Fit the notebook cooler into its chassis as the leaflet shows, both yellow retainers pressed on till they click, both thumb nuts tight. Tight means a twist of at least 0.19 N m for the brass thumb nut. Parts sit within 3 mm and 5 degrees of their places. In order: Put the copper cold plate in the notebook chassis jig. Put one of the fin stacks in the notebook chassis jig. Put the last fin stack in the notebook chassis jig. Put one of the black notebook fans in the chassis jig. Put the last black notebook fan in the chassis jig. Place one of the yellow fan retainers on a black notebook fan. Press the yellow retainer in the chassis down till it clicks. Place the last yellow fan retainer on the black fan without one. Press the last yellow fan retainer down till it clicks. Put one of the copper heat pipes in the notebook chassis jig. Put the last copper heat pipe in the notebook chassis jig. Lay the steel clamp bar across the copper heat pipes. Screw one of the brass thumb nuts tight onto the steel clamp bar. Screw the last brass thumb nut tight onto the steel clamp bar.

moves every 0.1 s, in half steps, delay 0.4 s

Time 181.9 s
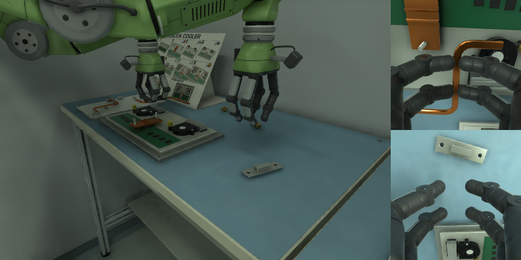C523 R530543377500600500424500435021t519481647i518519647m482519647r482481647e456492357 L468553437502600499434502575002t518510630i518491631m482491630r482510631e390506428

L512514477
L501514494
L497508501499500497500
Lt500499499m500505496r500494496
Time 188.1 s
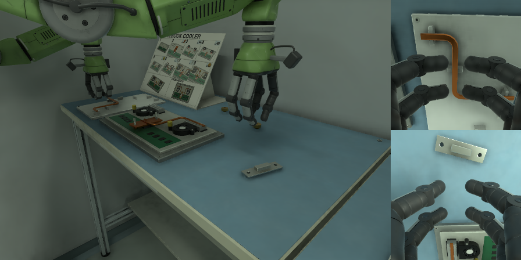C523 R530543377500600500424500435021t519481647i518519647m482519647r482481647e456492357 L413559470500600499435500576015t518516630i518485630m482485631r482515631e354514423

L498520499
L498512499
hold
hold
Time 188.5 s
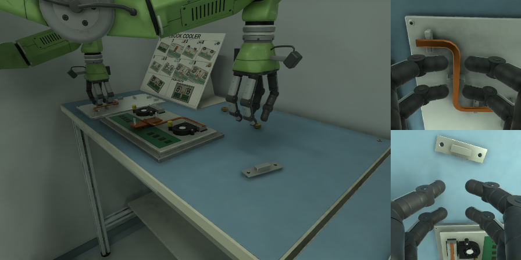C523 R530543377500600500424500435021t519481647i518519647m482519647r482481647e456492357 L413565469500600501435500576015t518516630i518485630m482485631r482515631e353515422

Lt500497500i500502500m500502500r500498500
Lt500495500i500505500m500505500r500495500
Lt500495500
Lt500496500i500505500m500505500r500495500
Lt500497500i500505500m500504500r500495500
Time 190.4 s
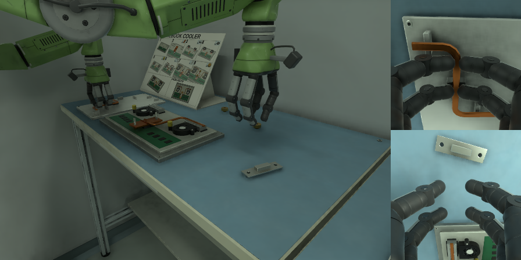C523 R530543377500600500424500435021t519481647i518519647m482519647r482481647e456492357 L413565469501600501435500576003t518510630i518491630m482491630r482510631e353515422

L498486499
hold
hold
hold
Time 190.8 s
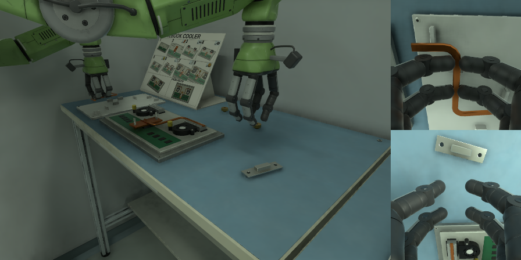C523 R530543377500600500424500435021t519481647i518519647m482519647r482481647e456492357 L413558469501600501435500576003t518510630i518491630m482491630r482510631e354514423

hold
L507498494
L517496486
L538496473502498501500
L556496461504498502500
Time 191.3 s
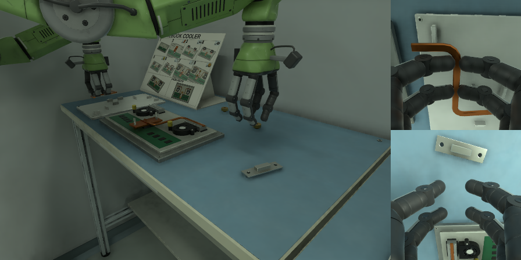C523 R530543377500600500424500435021t519481647i518519647m482519647r482481647e456492357 L413556469500600501435500576003t518510630i518491630m482491630r482510631e354513423

L572494449504500502500
L581492444504500502500
L585492441
L585492439502500501500
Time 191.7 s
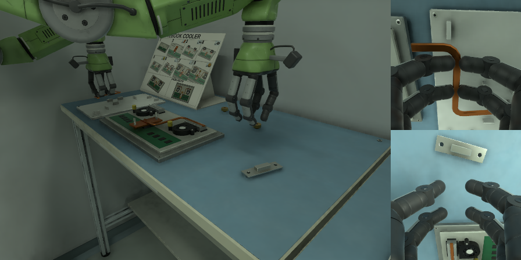C523 R530543377500600500424500435021t519481647i518519647m482519647r482481647e456492357 L420556465500600502434499575003t518510630i518491630m482491630r482510631e356513424

L585492439504500500500
L585492441504500500500t500499500i500503499r500494496
L576496446503500499500
L569500451503500499500
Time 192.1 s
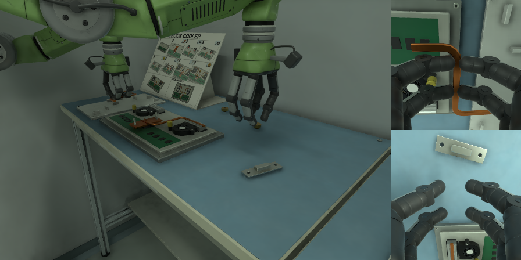C523 R530543377500600500424500435021t519481647i518519647m482519647r482481647e456492357 L437555453497600504434495575003t518510630i518491630m482491630r482510631e366513427

L553506462m500505497
L537510475501500498500
L516514487
L502514496
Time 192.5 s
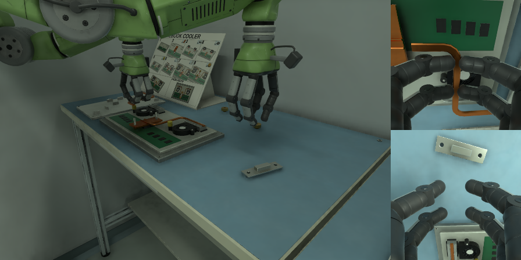C523 R530543377500600500424500435021t519481647i518519647m482519647r482481647e456492357 L455554441496600508434491575003t518510630i518491630m482491630r482510631e381510426

L497508501
hold
Li500502499
hold
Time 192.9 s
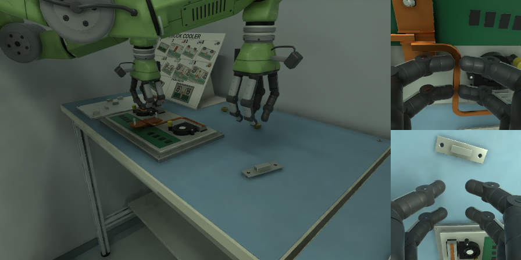C523 R530543377500600500424500435021t519481647i518519647m482519647r482481647e456492357 L462557436496599509434490575003t518510630i518491630m482491630r482510631e389508424

hold
L496504500501498503500
L494510499
L496516498501500503500r500494495
L496520498
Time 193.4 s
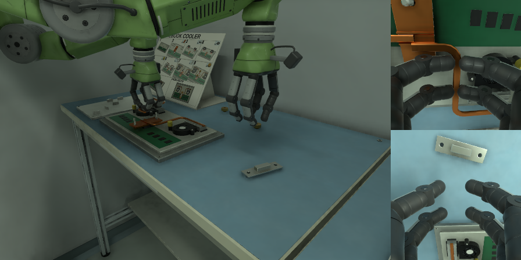C523 R530543377500600500424500435021t519481647i518519647m482519647r482481647e456492357 L462558436496600509434491575003t518510630i518491630m482491630r482510631e388508424

L497520501
L497516501
L497510501r500493496
L498506499
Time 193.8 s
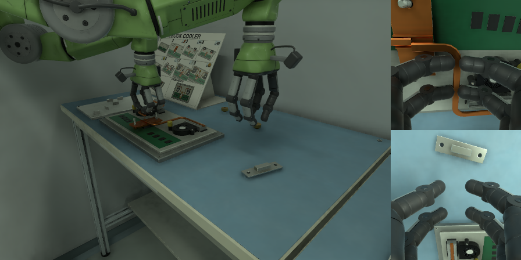C523 R530543377500600500424500435021t519481647i518519647m482519647r482481647e456492357 L462561436494599510434489574003t518510630i518491630m482491630r482510630e389508424

hold
hold
hold
Rt500497501i500503501m500503501r500497501
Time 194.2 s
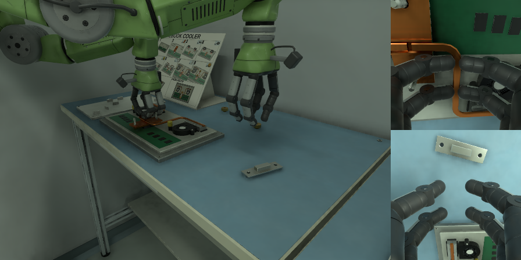C523 R530543377500600500424500435021t519481647i518519647m482519647r482481647e456492357 L462564436494599509434489574003t518510630i518491630m482491630r482510630e389508424

Rt500484504i500516504m500516504r500484503
Rt500465505i500536504m500535504r500464504
Rt500457501i500547500m500546500r500456500
Rt500464497i500541496m500540496r500459496
Rt500478495r500475495
Rt500487496m500511497
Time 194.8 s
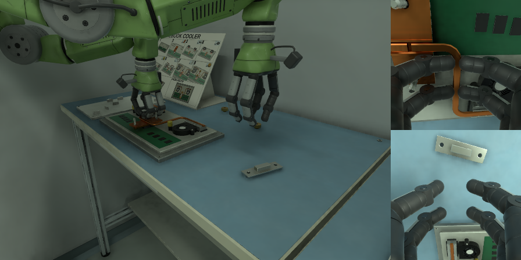C523 R530543377500600500424500435030t519477648i518522648m482523648r482477648e456492357 L462564436494599509434489574003t518510630i518491630m482491630r482510630e389509424

hold
hold
Rt499500500
Li500501500m500502499r500496498
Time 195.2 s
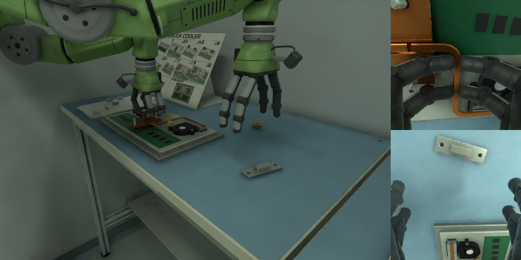C523 R530543377500600500424500435124t519431648i518571648m482570648r482430648e456492357 L462564436494599509434489574003t518510630i518491630m482491630r482510630e389509424

Lt500499500i500501500m500501500r500499500
Rt500501500 Lt500501500i500499500m500499500r500501500
Lt500502500i500498500m500498500r500502500
Lt500503500i500497500m500497500r500503500
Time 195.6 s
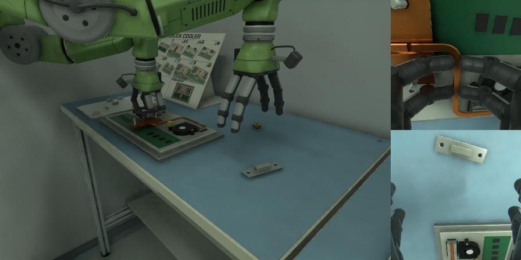C523 R530543377500600500424500435126t518425646i518574647m482574647r482426647e456492357 L462564436494599509434489574003t518510630i518491630m482491630r482510630e389509424

Lt500504500i500496500m500496500r500504500
Li500495500m500495500
Lt500502500i500495500
Li500495500m500498500
Lr500501500
R498498499500504500500t500506500i500495500m500494500r500505500 L497494501i500497501
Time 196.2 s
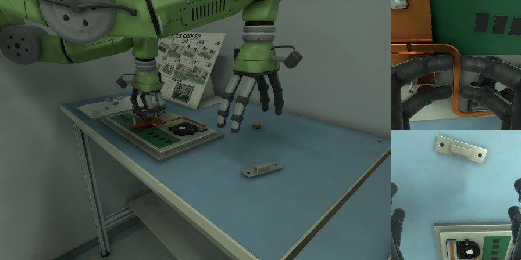C523 R530543377500600500424500435126t518426646i518574647m482574647r482426647e456492357 L462564436494599509434489574008t518513630i518489630m482489630r482513630e389509424

R498500499500510500500t500512500i500489500m500489500r500511500 L496486500
R500504496500522500500t500512500i500489500m500489500r500511500 L495474502i500500501
R501508492500538500500t500510500i500490499m500490499r500510499 L494462504i500501500
R503512488500554500500t500506500i500490499m500489499r500511499 L480458520
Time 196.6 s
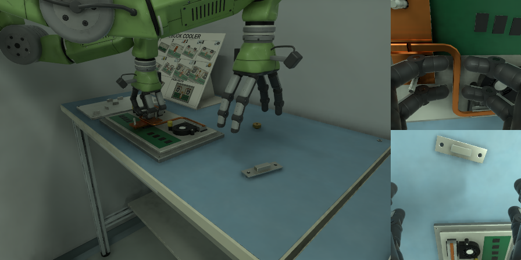C523 R530543377500600500424500435126t518426646i518574647m482574647r482426647e456492357 L462564436494599509434489574014t518515630i518485630m482485630r482515630e388509424

R504514486500564500500t500505500i500489500m500489500r500511500 L461462544498500499500i500501500
R504514486498568499500t500504500i500488500m500488500r500512500 L445470566
R503514488498570499500t500506500i500488498m500487497r500513497 L433476580497500501500
R503516488501570498500t500507500i500488495m500488494r500512494 L427480588496500500500
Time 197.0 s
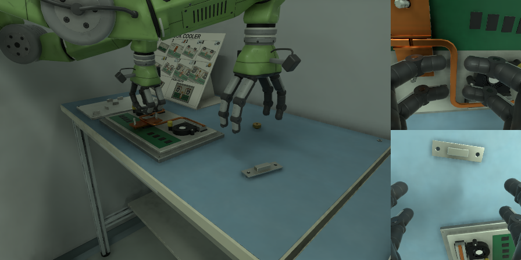C523 R530545376499600500414500448106t518439647i518561647m482561647r482439647e456493357 L461559437495599509434489574016t518515630i518483631m482485630r482515630e388508424

R504516486501570498500t500508500i500487489m500487488r500513488 L426484590496500498500
R505516485500570500500t500509499i500487486m500488487r500512487 L424486589498500499500
R505516485500570500500t500509495i500489489m500489490r500511490 L424486589498500499500
R505516485500570500500t500509491i500497494m500497495r500503495 L424486589498500499500
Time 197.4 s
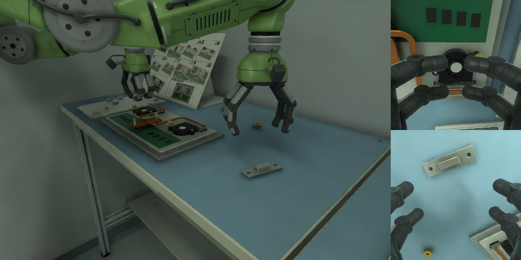C523 R532548373499600500400499495086t518446647i518548646m482547646r482453646e457496356 L451552449495600508434491575015t518515630i518484631m482485630r482515630e381509428

R504518486500568500500t500509488i500498498m500498498r500502498 L424486589497500501500
R506518487499566497500t500511488i500498499m500498499r500502499 L424486589497500501500
R503518488499560497500t500510493i500497500 L426486590498500499500
R502522490500550500500t500503502i500496499m500496499r500504499 L427488588498500499500
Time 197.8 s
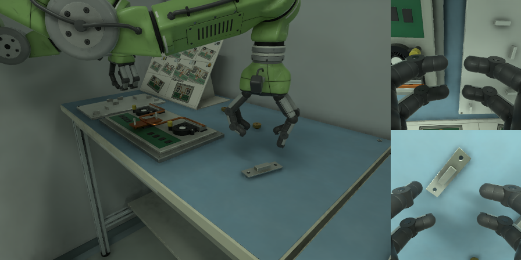C523 R533552370499600500411499546058t518457645i518531632m482530632r482469632e458498355 L436549468498600505434495575015t518515630i518484631m482485630r482515630e372510431

R501524492500536500500t500494504i500499500m500499500r500501500e505504498 L429488583498500499500e492480529
R500524496500520500500t500499498e501500498 L438488571498500499500e495488515
R499518497501508498500t500503496 L450490559
R498512499 L464492543
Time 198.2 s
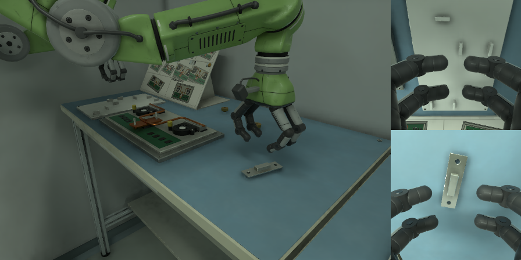C523 R535556368500600500443500582042t518470631i518528630m482528630r482472630e459500354 L421546486499600502434498575015t518515630i518484631m482485630r482515630e367508436

L475494528500498500500
R498500499t500502499 L485496515
R496500498500500500500
hold
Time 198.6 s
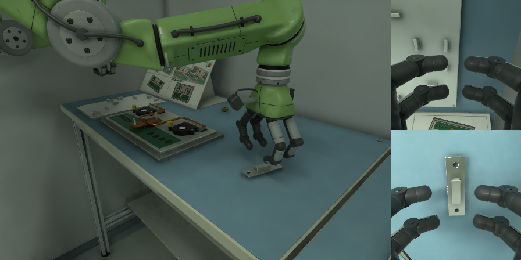C523 R535561367500600500458500591041t518469632i518527630m482527630r482473630e459501354 L408544502500600500434500575015t518515630i518484631m482485630r482515630e366505442

R498498499
hold
R497500501
R497506501
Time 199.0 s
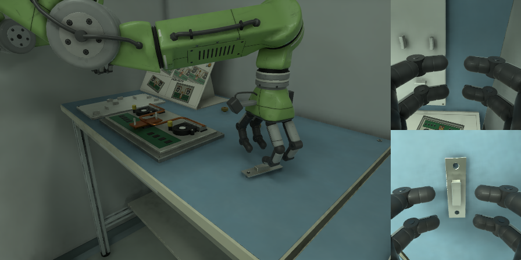C523 R535562367500600500458500591039t518472630i518527630m482527630r482473630e459501353 L405543506500600500433500575015t518515630i518484631m482485630r482515630e366504444

R499516502
R499526502
R498532499
R498528499
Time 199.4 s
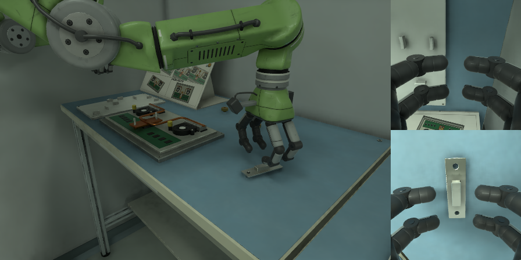C523 R535563367500600500458500591038t518473630i518527630m482527630r482473630e459501354 L405543506500600500433500575015t518515630i518484631m482485630r482515630e366504444

R498522499
R497514501
R498506499
hold
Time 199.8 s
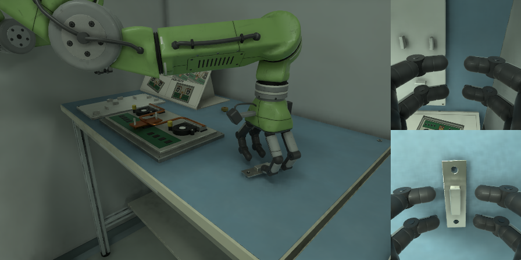C523 R535569367499600500458500591038t518473630i518527630m482527630r482473630e459502354 L405543506500600500433500575015t518515630i518484631m482485630r482515630e366504444

hold
Rt500503500i500498500m500498500r500502500
Rt500505500i500495500m500495500r500505500
hold
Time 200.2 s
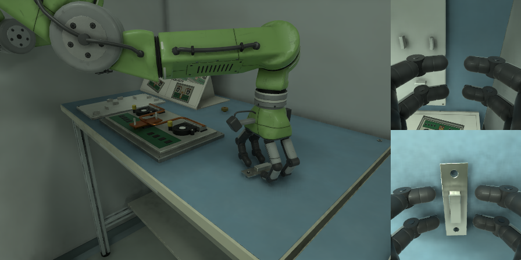C523 R535572367500600500458500591038t518473630i518527630m482527630r482473630e460502354 L405543506500600500433500575015t518515630i518484631m482485630r482515630e366504444

Rt500503500i500495500m500496500r500504500
Rt500502500i500495500m500496500r500504500
Rt500502500i500495500m500496500r500504500
Rt500503500i500495500m500496500r500504500
Rt500503500i500495500m500496500r500504500
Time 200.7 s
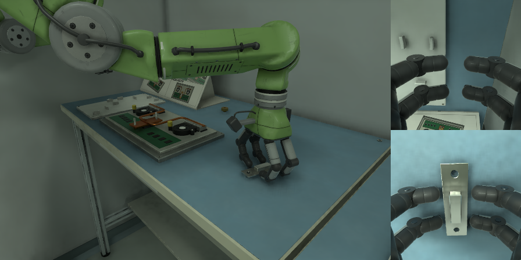C523 R535572367500600500458500591030t518477630i518523630m482523630r482477630e459502354 L405543506500600500433500575015t518515630i518484631m482485630r482515630e366504444

Rt500504500i500501500m500496500r500500501
Rt500499500i500499500m500499500r500501500
Rt500501499i500495498m500496498r500505498
Rt500501498m500495497r500506497
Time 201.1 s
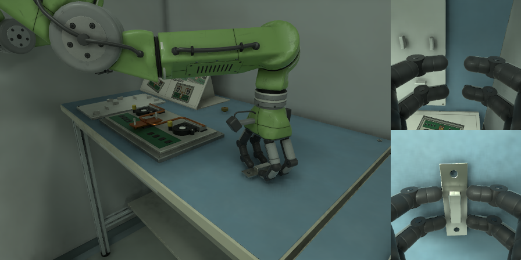C523 R535572367500600500458500591022t518480630i518518630m482519630r482481630e459502354 L405543506500600500433500575015t518515630i518484631m482485630r482515630e366504444

Ri500495498m500496498r500505498
R498498499
R498492499
R498482499
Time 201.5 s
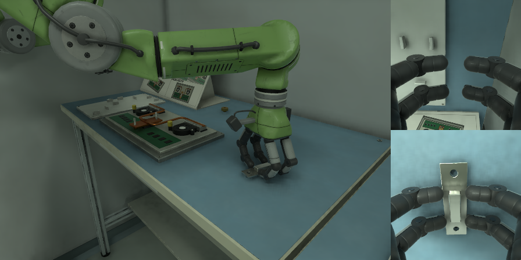C523 R535571367500600500458500591020t518481630i518517630m482517630r482481631e459502354 L405543506500600500433500575015t518515630i518484631m482485630r482515630e366504444

R498472499
R498464499
R498458499
R498450499
R498448499
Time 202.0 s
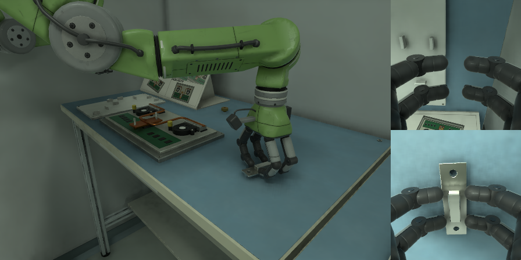C523 R535571367500600500458500591020t518480630i518517630m482517630r482481631e459502354 L405543506500600500433500575015t518515630i518484631m482485630r482515630e366504444

R497458501
R497470501
R498486499
hold
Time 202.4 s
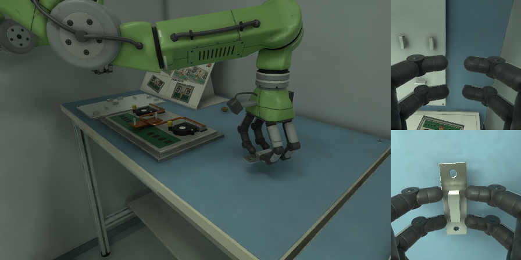C523 R535561367500600500458500591020t518480630i518517630m482517630r482482631e459501354 L405543506500600500433500575015t518515630i518484631m482485630r482515630e366504444

R498498499
Rt500502500
hold
R489498506500498500500r500505497
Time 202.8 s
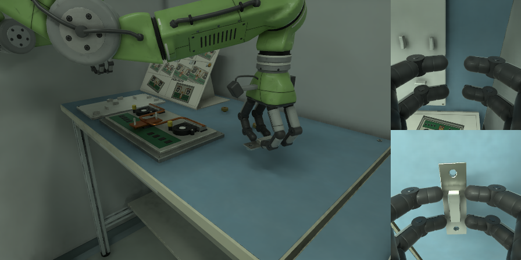C523 R535555367500600500458500591020t518480630i518517630m482517630r482482631e459500354 L405543506500600500433500575015t518515630i518484631m482485630r482515630e366504444

R478496515
R459496528498496499500
R443494541498494499500t500502499
R428494551499492502500
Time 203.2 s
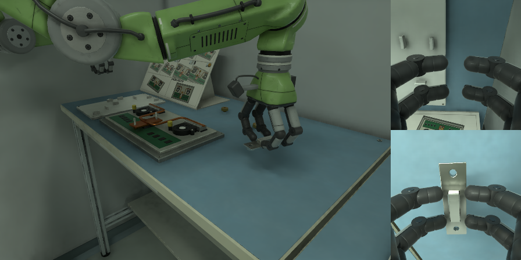C523 R535555367500600500458500591020t518480630i518517630m482517630r482481631e459500354 L405543506500600500433500575015t518515630i518484631m482485630r482515630e366504444

R420494559499492502500
R416494564499492502500
R416494564499492502500
R414496563501492503500
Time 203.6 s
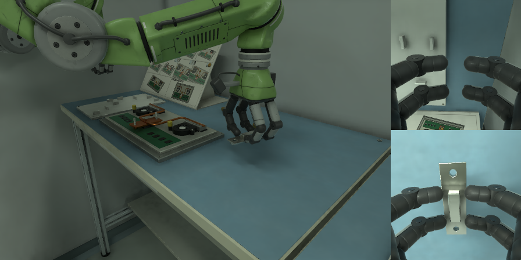C523 R526554374500600499455501589020t518480630i518517630m482517630r482481631e453502355 L405543506500600500433500575015t518515630i518484631m482485630r482515630e366504444

R416496564501490503500
R416496564501490503500
R416494562499492502500
R414494563499492502500
